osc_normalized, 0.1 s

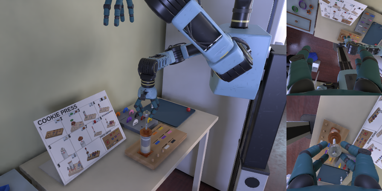R 379 67 257, 0 0 -100, 100 8 0, 30, tips 19 -23 131, 19 23 131, -19 23 131, -19 -23 131. L 449 195 669, 0 0 -100, 0 -100 0, 112, tips 19 66 131, 19 -66 131, -19 -66 131, -19 66 131. Base. Camera 119 920 745, 28 -87 -41, -95 -32 2

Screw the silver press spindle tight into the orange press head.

[0.000, 0.000, 0.000, 0.000, 0.000, 0.000, 0.66, 0.000, 0.000, 0.000, 0.000, 0.000, 0.000, 0.000, 0.000, 0.000, 0.000, 0.000, 0.000, 0.000, 0.000, 0.000, 0.000, 0.000, 0.000, -1.00, 0.000, 0.000, 0.000, 0.000, 0.000, 0.000, 0.000, 0.000, 0.000, 0.000, 0.000, 0.000, 0.000, 0.000, 0.000]
